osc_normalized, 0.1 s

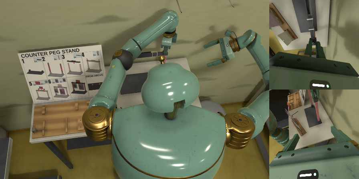R 543 -237 230, -5 82 -57, 100 5 0, 110. L 568 -20 231, 0 -2 -100, 99 -14 0, 14. Base. Camera -277 90 1232, 51 3 -86, 6 -100 0

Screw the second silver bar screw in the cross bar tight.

[0.000, 0.000, 0.000, 0.000, 0.000, 0.000, -1.00, 0.002, 0.003, 0.002, 0.000, -0.001, 0.180, 0.75, 0.000, 0.000, 0.000]
